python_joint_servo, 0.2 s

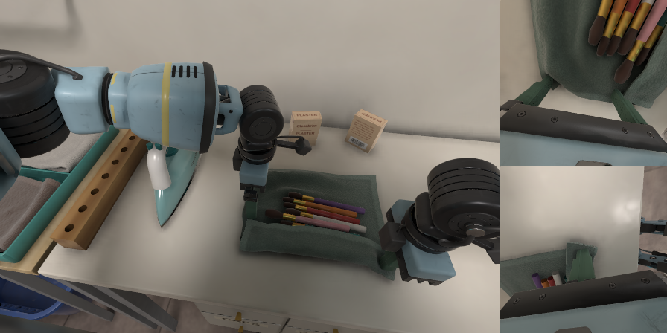R joints 138 47 -125 128 -93 66 -12, 394 -209 838, 0 1 -100, -100 0 0, 0. L joints 121 17 -104 89 92 -76 -20, 518 47 836, 0 0 -100, -100 3 0, 109. Torso joints 379. Base. Head 9 49. Camera 201 12 1278, 65 10 -75, 15 -99 0
right.servo_j([2.405, 0.817, -2.177, 2.240, -1.620, 1.144, -0.205])
right.gripper.move(0.000)
left.servo_j([2.116, 0.296, -1.820, 1.559, 1.608, -1.331, -0.342])
left.gripper.move(0.109)
torso.move(0.379)
base.move(0.000, 0.000, 0.000)
head.move(0.152, 0.849)

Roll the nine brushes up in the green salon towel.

right.servo_j([2.401, 0.816, -2.180, 2.238, -1.622, 1.142, -0.206])
left.servo_j([2.112, 0.296, -1.820, 1.544, 1.607, -1.330, -0.330])
head.move(0.154, 0.849)
